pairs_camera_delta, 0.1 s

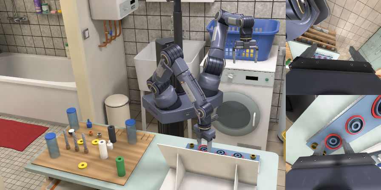R 319 271 1711, 8 88 47, 59 34 -73, 58. L 598 -200 1927, 5 96 28, 99 -1 -14, 110. Base. Camera 1125, -8 -88 -47

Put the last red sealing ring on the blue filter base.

R: position x=+0 y=+2 z=+0 rotation rx=-0.1 ry=+0.0 rz=+0.0 grip=-8 | L: position x=+0 y=+0 z=+0 rotation rx=+0.0 ry=+0.0 rz=+0.0 | base forward=+0 left=+0 turn_left=+0.0
